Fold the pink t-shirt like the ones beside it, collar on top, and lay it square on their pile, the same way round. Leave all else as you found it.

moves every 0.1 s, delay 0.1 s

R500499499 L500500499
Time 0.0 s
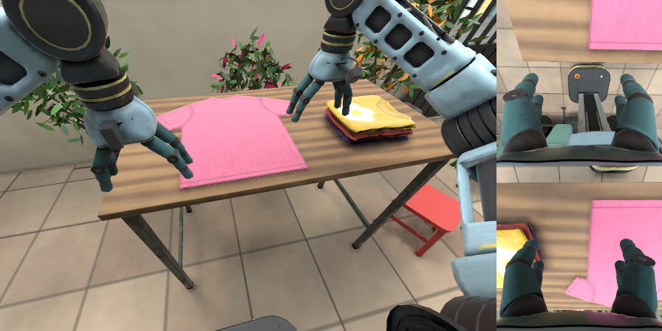C546 R545563359500600500402500478112t519434631i519566631m481566631r481434631e590541306 L458564309500600500598501522112t519566631i519434631m481434631r481566631e399543273 E487546

R500498499 L500498499
R500494499e499495501 L500494499e500495500
R499488499e499489501 L500488499e500489500
R499481498e499482501 L500482499e500482500
R500476498e499477500 L500476499e500477500
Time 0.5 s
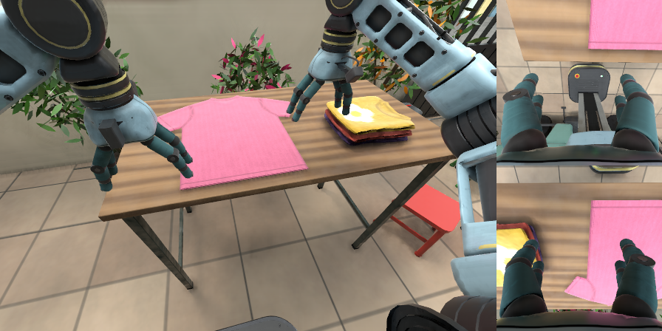C546 R545563359500600500402500478112t519434631i519566631m481566631r481434631e590541306 L458564309500600500598500522112t519566631i519434631m481434631r481566631e399543273 E487546

R500470499e497473501 L499470499e501474501
R500468499e497471501 L500468499e501472501
R499469499e497471501 L500469499e501472501
R500472499e498473501 L500472498e500473500
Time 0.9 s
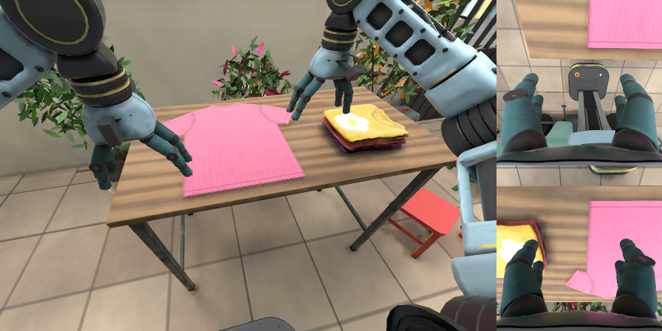C546 R545562359500600500402500478112t519434631i519566631m481566631r481434631e590540307 L458563309500600500598500522112t519566631i519434631m481434631r481566631e400542273 E487546

R500473499e498474501 L499473498e500474500
R500473499e498474501 L499473499e500474500
R499474498e499475501 L500474499e500475500
R500473498e499474501 L500474499e500475501
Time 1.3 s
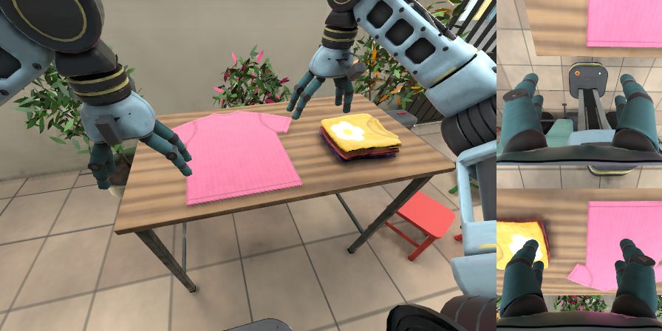C546 R545562359500600500402500478112t519434631i519566631m481566631r481434631e589540307 L458562308500600500598500522112t519566631i519434631m481434631r481566631e400542273 E487546

R500473499e499473501 L500474499e500474500
R500472499e499473501 L500473499e500473500
R500471499e498472501 L500471499e500472500
R499472498e499472501 L500471499e500473500
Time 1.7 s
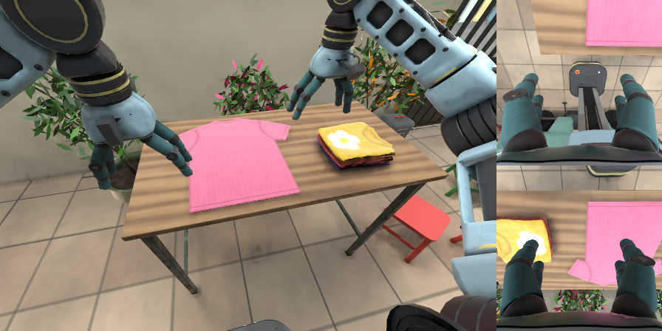C546 R545562359500600500402500478112t519434631i519566631m481566631r481434631e590539307 L458563309500600500598500522112t519566631i519434631m481434631r481566631e400541273 E487546

R500472498e499472500 L499471498e500473500
R500474499e499474501 L499474498e500475500
R500474499e499474501 L499475499e500475500
R499473499e498473501 L500474499e500474501
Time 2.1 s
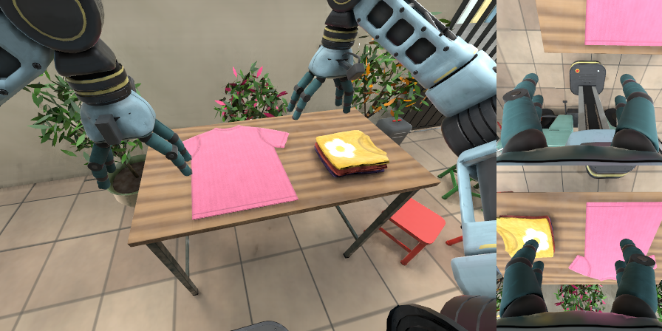C546 R545562359500600500402500478112t519434631i519566631m481566631r481434631e590540306 L458562308500600500598500522112t519566631i519434631m481434631r481566631e400542273 E487546

R499472499e499473501 L500473499e500473500
R500474498e499473501 L500474498e500474500
R500479498e501476500 L500479498e499477500
R500485498e501483500 L500485499e499483500
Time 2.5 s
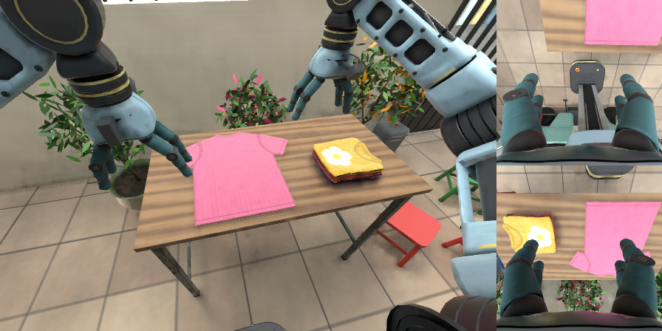C546 R545562359500600500402500478112t519434631i519566631m481566631r481434631e590540306 L458563308500600500598500522112t519566631i519434631m481434631r481566631e400542273 E487546

hold
hold
hold
hold
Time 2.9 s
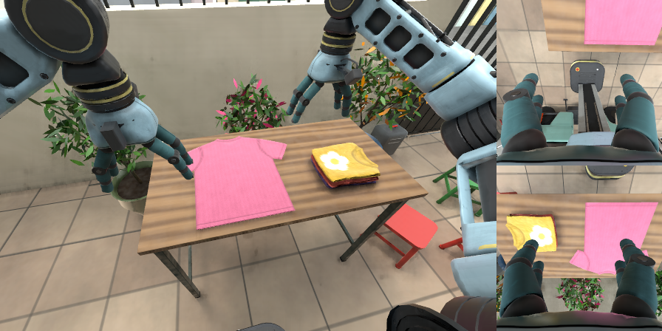C546 R545564359500600500402500478112t519434631i519566631m481566631r481434631e590541306 L458565309500600500598501522112t519566631i519434631m481434631r481566631e399543273 E487546

B504499500
B512496500
B521493500
B530490500
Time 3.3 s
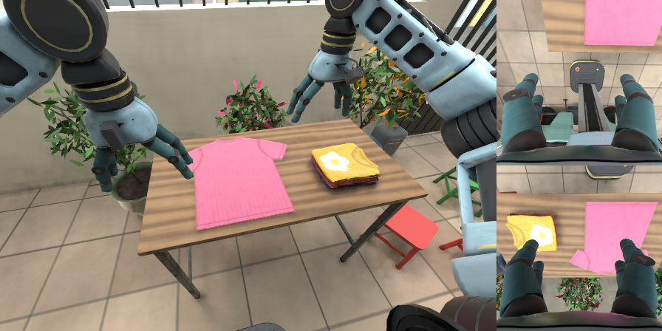C546 R545563359500600500402500478112t519434631i519566631m481566631r481434631e590541308 L458564309500600500598500522112t519566631i519434631m481434631r481566631e400543274 E487546

B538487500
B545485500
B550484500
B553483500
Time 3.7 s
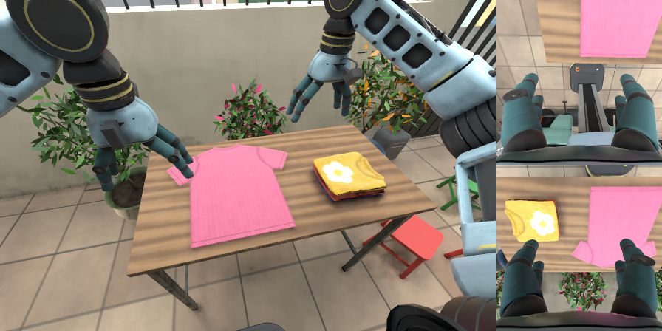C546 R545564359500600500402500478112t519434631i519566631m481566631r481434631e590541307 L458564309500600500598500522112t519566631i519434631m481434631r481566631e400543273 E487546

B555482500
B555482500
B553483500
B549484500
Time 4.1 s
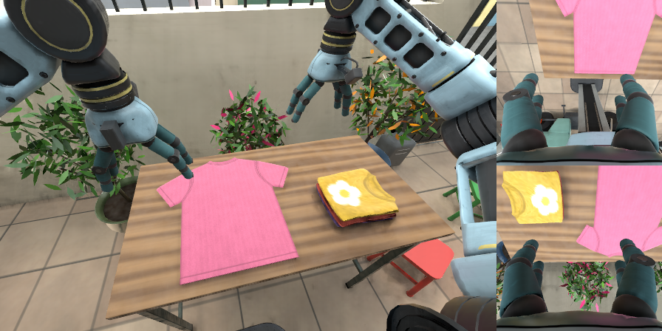C546 R545564359500600500402500478112t519434631i519566631m481566631r481434631e590541306 L458564309500600500598500522112t519566631i519434631m481434631r481566631e399543273 E487546

B544485500
B537487500
B530490500
B521494500
